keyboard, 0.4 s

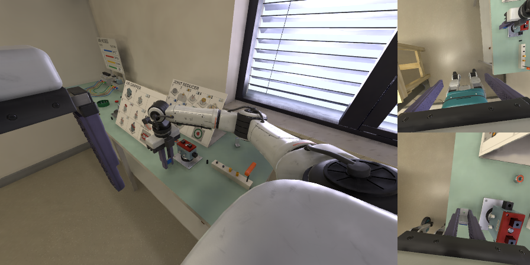R -136 493 463, 0 100 1, 66 0 75, 23. L -163 177 82, 0 100 0, 64 0 77, 128. Base. Head -50 35. Camera 541, 0 57 82, 100 0 0

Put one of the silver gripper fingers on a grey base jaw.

R> r42 x10
